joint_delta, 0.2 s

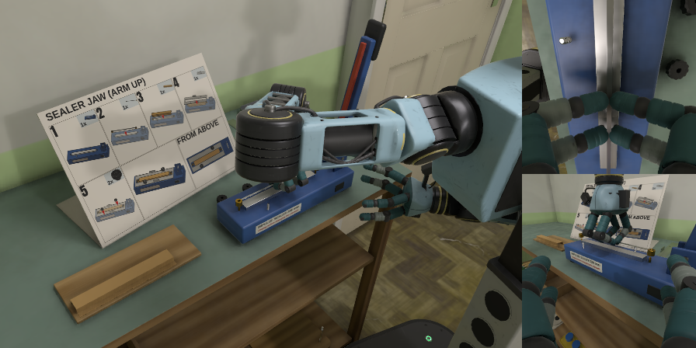R joints -29 11 -66 118 -67 -8 135, 205 196 93, 56 83 -2, 83 -56 1, 112, tips 19 -66 131, 19 66 131, -19 66 131, -19 -66 131. L joints 33 102 -49 135 -94 72 52, 313 355 66, 0 0 -100, 97 25 0, 0, tips 19 8 108, 19 -8 108, -19 -8 108, -19 8 109. Torso joints 653. Base. Camera -430 750 757, 71 -33 -62, -39 -92 4

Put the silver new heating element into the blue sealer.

Rt500500500i500500500m500500500r500500500 L499497500498497500501500t500498499i500503498m500504497r500496498 B500500500
